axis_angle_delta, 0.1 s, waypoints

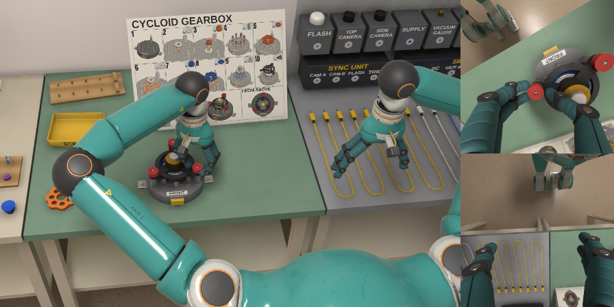R 346 -136 205, 0 0 -100, 0 100 0, 126, tips 0 -75 146, 12 74 147, -12 74 147. L 491 224 90, -1 -3 -100, 49 87 -4, 24, tips 0 21 146, 12 -20 147, -12 -20 147. Base. Camera -418 302 1081, 68 -12 -72, -13 -99 4

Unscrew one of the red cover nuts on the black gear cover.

right position: 0.0 0.0 0.0
left position: 0.0 -0.1 0.1; rotation: 0.01 -0.01 -1.00 41.4; gripper: 2.6; thumb: 0.0 0.0 0.0; index: 0.0 -0.1 0.0; middle: 0.0 -0.2 0.0
base: 0.0 0.0 0.0
